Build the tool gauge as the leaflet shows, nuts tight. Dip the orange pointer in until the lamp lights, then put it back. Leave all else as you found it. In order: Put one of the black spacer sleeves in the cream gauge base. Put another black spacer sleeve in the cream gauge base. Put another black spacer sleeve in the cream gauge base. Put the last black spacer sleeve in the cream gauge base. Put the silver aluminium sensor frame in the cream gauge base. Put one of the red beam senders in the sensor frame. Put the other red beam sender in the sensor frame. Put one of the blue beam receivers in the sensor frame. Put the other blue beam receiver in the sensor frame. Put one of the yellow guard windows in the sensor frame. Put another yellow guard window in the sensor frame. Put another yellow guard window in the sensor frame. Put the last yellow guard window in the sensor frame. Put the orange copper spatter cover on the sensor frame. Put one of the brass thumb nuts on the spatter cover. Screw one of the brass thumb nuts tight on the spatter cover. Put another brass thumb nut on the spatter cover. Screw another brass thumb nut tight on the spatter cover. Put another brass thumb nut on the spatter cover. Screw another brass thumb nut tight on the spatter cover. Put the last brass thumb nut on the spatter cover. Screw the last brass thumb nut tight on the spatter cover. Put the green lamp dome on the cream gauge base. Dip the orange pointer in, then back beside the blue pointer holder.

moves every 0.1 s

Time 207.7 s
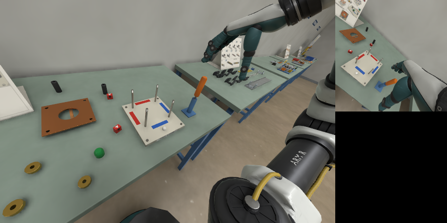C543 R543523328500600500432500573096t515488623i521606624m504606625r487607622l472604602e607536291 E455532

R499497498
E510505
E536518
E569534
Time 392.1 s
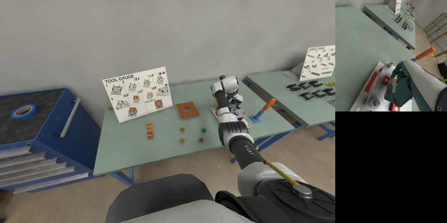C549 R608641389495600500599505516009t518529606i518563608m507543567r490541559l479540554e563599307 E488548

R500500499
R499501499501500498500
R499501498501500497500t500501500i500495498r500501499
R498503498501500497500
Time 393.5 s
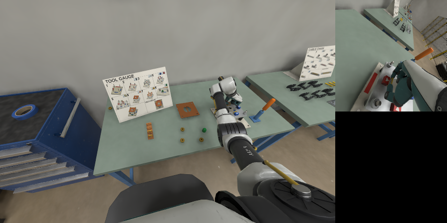C549 R609641389500600502599500516009t518530605i518564608m507543567r490542559l479540554e563600306 E488548

R499499498
R499496498
R499493498
R499491498
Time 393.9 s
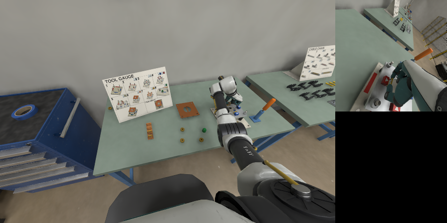C549 R608640389500600501599500516009t518529607i518563608m507543567r490542559l479540554e562600306 E488548

R499491498
hold
hold
hold
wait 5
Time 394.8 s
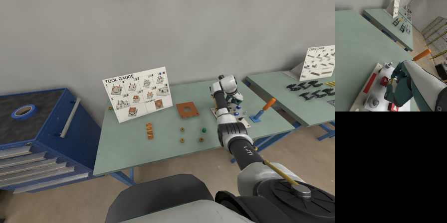C549 R608639389500600501599500516009t518529607i518563608m507543567r490542559l479540554e562600306 E488548

R500499499500499501500
R500500499500499502500
R500500498500498502500
R500501498500498502500
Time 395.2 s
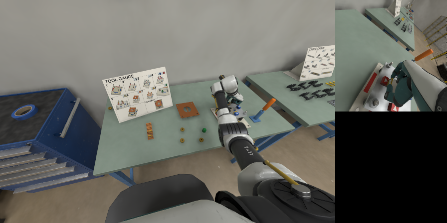C549 R609639389498600501598502518009t518529607i518563608m507543567r490542559l479540554e563600306 E488548

R500501498500498502500
R499500499500498502500
R499500499
R499501498
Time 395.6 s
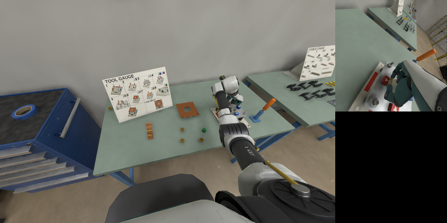C549 R609641389495600500598505520009t518529607i518563608m507543567r490542559l479540554e564600305 E488548

R500501498
R500500499
R500500499501500498500
R499501498501500497500
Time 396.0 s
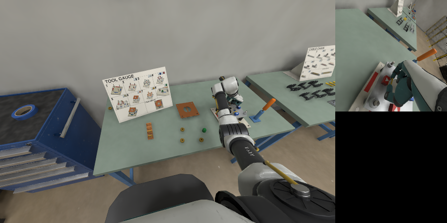C549 R609642389497600501598503520009t518529607i518563608m507543567r490542559l479540554e564601305 E488548

R498502498501500497500
R498501499501500497500
R499501499
Rt499501499
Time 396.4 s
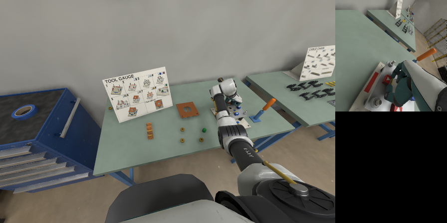C549 R609643389500600502598500520009t518529607i518563608m507543567r490542559l479540554e563602304 E488548

R499498498
hold
hold
R499497499i501498499
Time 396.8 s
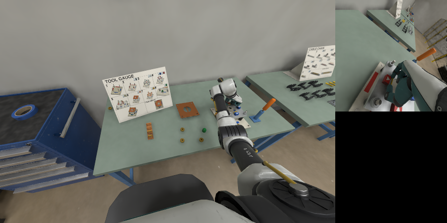C549 R609643389500600502598500520009t517529607i518563608m507543567r490542559l479540554e563602304 E488548

R499496499t501500500i500499500
Rt500498500i500502500
R499495498t499495501i499504500
R500492498t499492501i499509499m500500502r500500502l500500502
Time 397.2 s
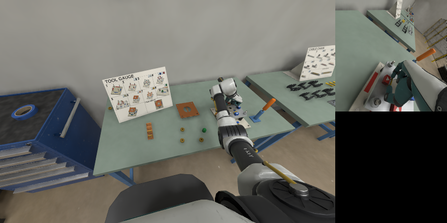C549 R609642389500600502598500520015t517525607i517566608m507543567r490542559l479540554e563602304 E488548

R500488498t499494500m500500505
R499484499t500499499i500504500m500500506
R499481499499500500500r500500502l500500502
R499481499i500499500m499500503
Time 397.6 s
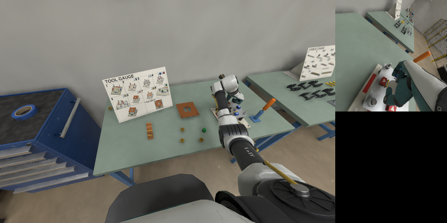C549 R609636389500600501598500520021t517522607i517572608m507543573r490541562l478540556e564601305 E488548

R499483499r500500502l500500502
R499486498m500500501r500500502l500500502
R499489498r500500502
R500493498r500500502
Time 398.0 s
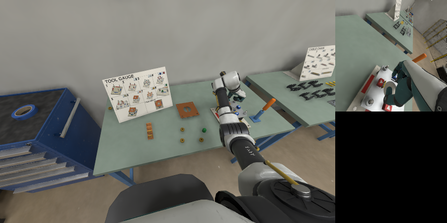C549 R609632388500600501598500520020t517523607i517571608m506543574r490541564l478540559e564600306 E488548

Rr500499501l501499501
R499498499r500499501
Rr500499501
hold
B496502505
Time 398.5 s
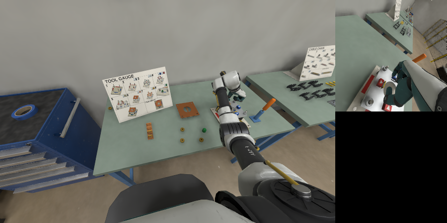C549 R609632389500600501598500520020t517523607i517571608m506543574r490540566l479539559e564600306 E488548

B485507518
B471514535
R497494494500500499500 B460518548
R497493493 B457519551
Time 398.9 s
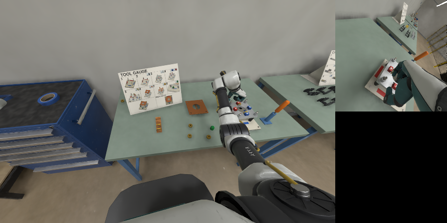C549 R608632387500600500598500520020t517523607i517571608m506543574r490540566l479539559e564600303 E488548

R499496496500500500500 B462517545
B474512531
hold
hold
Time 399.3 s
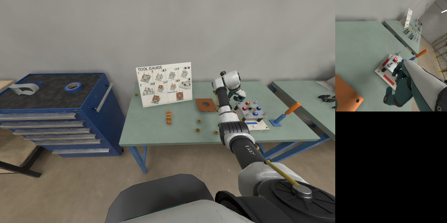C549 R610631390500600501598500520020t517522607i517571608m506543574r490540566l479539559e565599309 E488548

hold
hold
hold
hold
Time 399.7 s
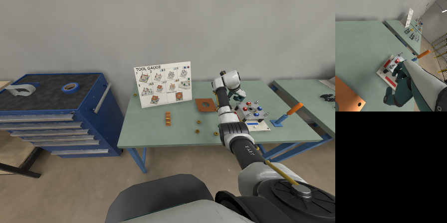C549 R608632388500600500598500520020t517522607i517571608m506543574r490540566l479539559e564599305 E488548

hold
hold
hold
hold
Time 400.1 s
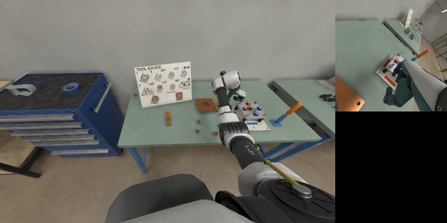C549 R609632389500600500598500520020t517522607i517571608m506543574r490540566l479539559e564599306 E488548

hold
R493498497500495500500t499495500i499505500
R486499495500490500500
R479500495500485500500
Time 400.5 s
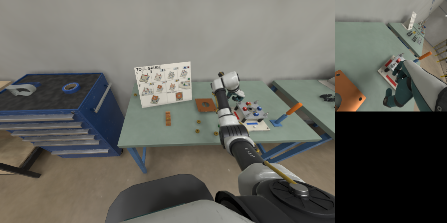C549 R605632388500600500596500529026t516518607i516576608m506543574r490540566l479539559e564602304 E488548

R475501495500482500500
R473502495500480500500
R473502495500479500500
R473501495500479500500
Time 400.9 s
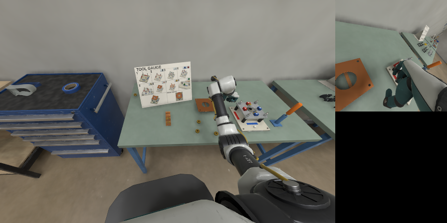C549 R595633387500600500584500555027t516518607i516576608m506543574r490540566l479539559e564609297 E488548

R473501494500480500500
R473501494500480500500
R473501494500480500500
R472501495500480501500
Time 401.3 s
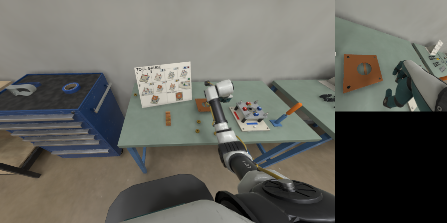C549 R584634385501600500565500576027t516518607i516576608m506543574r490540566l479539559e564614291 E488548

R472502495500479501500
R473502495500479500500
R473501494501480500500
R473501494500480501500
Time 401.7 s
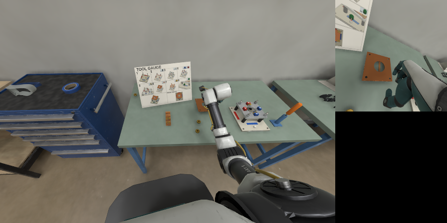C549 R573636383500600500541500591027t516518607i516576608m506543574r490540566l479539559e563618287 E488548

R473501495500480501500
R473501495500480500500
R473502495500480500500
R473501495500479500500
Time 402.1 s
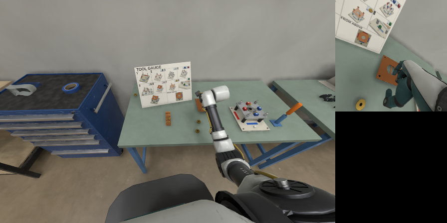C549 R563637382500600500513500599027t516518607i516576608m506543574r490540566l479539559e561620284 E488548

R473501495500479500500
R473501495500480501500
R473501494500480501500
R473501495501480500500
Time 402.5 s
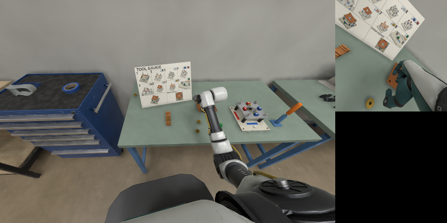C549 R552638380500600500484500599027t516518607i516576608m506543574r490540566l479539559e559621283 E488548

R473501495500480500500
R473501495500480500500
R473501495500480500500
R473502494500479500500
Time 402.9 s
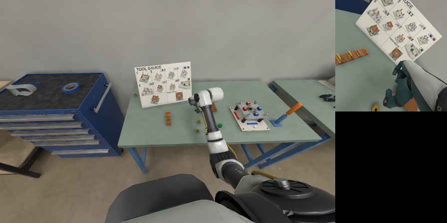C549 R541640379501600500457500590027t516518607i516576608m506543574r490540566l479539559e555622284 E488548

R473502494500480501500
R473501495500480501500
R473501495500480500500
R473501495500480500500
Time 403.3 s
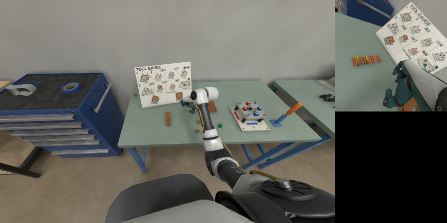C549 R532641377500600500436500577027t516518607i516576608m506543574r490540566l479539559e551621286 E488548

R473502494500480500500
R473501495500480500500
R473501495500479500500
R473501495500480500500
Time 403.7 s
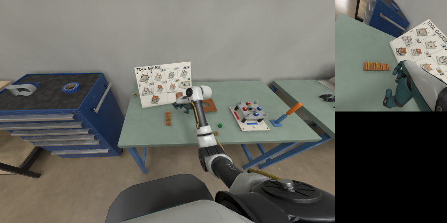C549 R520642375500600500415500552027t516518607i516576608m506543574r490540566l479539559e544620290 E488548

R473501495500480500500
R473501494500480500500
R473501494500480500500
R473501495500480500500
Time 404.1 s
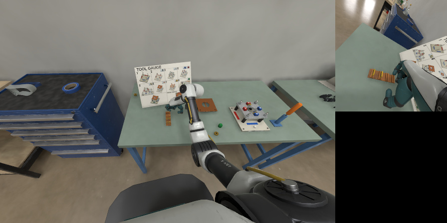C549 R509643373500600501403500526027t516518607i516576608m506543574r490540566l479539559e537617294 E488548

R474501495500480500500
R476502495500482500500
R480503496500485500500
R488507497500491500500
